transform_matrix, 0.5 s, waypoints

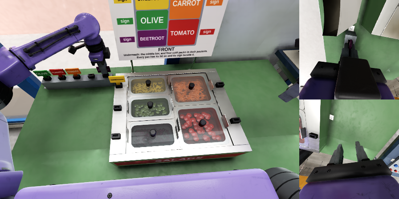R 338 -471 993, 0 0 -100, 50 -87 0, 40. L 598 175 877, -1 0 -100, -100 0 1, 9. Base. Head -4 58. Camera 119 -5 1358, 53 -4 -85, -7 -100 0
right matrix: 0.866 0.500 0.001 0.338 0.500 -0.866 0.001 -0.471 0.002 0.000 -1.000 0.993; gripper: 0.040
left matrix: -0.003 -1.000 -0.011 0.598 -1.000 0.003 -0.001 0.175 0.001 0.011 -1.000 0.877; gripper: 0.009
base: 0.000 0.000 0.000
head: -0.071 1.012

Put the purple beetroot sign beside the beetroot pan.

right matrix: 0.866 0.500 0.001 0.338 0.500 -0.866 0.001 -0.471 0.001 -0.001 -1.000 0.993
left matrix: -0.003 -1.000 -0.010 0.598 -1.000 0.003 -0.001 0.174 0.001 0.010 -1.000 0.887; gripper: 0.000
head: -0.071 1.010
